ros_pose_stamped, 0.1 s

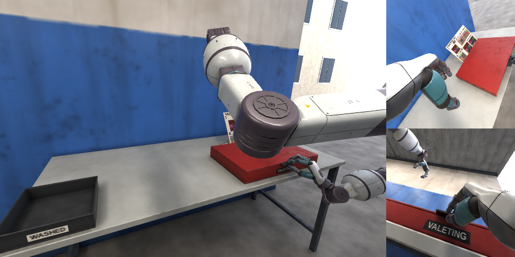R 504 76 892, 89 46 -5, 5 1 100, 5, tips 22 47 154, 30 72 155, 6 72 155. L 617 489 1272, -1 -1 -100, -82 58 0, 76, tips 21 -10 153, 30 -106 155, 6 -106 155. Base. Camera -117 974 1361, 87 -40 -28, -41 -91 2
right_pose: {position: {x: 0.5039, y: 0.0761, z: 0.8921}, orientation: {x: 0.382, y: 0.615, z: 0.592, w: 0.355}}
right_gripper: {position: 0.0048}
right_thumb: {thumb_x: 0.0219, thumb_y: 0.0468, thumb_z: 0.1536}
right_index: {index_x: 0.0302, index_y: 0.0721, index_z: 0.1545}
right_middle: {middle_x: 0.0059, middle_y: 0.0720, middle_z: 0.1548}
left_pose: {position: {x: 0.6166, y: 0.4893, z: 1.2723}, orientation: {x: 0.461, y: -0.888, z: 0.002, w: 0.004}}
left_gripper: {position: 0.0763}
left_thumb: {thumb_x: 0.0210, thumb_y: -0.0096, thumb_z: 0.1534}
left_index: {index_x: 0.0299, index_y: -0.1061, index_z: 0.1547}
left_middle: {middle_x: 0.0058, middle_y: -0.1065, middle_z: 0.1547}
base: {forward: 0.0000, left: 0.0000, turn_left: 0.000}

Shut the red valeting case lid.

right_pose: {position: {x: 0.5050, y: 0.0751, z: 0.8941}, orientation: {x: 0.384, y: 0.615, z: 0.592, w: 0.354}}
right_gripper: {position: 0.0060}
right_thumb: {thumb_x: 0.0218, thumb_y: 0.0463, thumb_z: 0.1534}
right_index: {index_x: 0.0302, index_y: 0.0729, index_z: 0.1543}
right_middle: {middle_x: 0.0059, middle_y: 0.0727, middle_z: 0.1547}
left_pose: {position: {x: 0.6171, y: 0.4891, z: 1.2723}, orientation: {x: 0.461, y: -0.888, z: 0.002, w: 0.004}}
left_gripper: {position: 0.0768}
left_thumb: {thumb_x: 0.0210, thumb_y: -0.0093, thumb_z: 0.1534}
left_index: {index_x: 0.0298, index_y: -0.1066, index_z: 0.1546}
left_middle: {middle_x: 0.0058, middle_y: -0.1067, middle_z: 0.1548}
base: {forward: -0.0001, left: 0.0001, turn_left: 0.000}
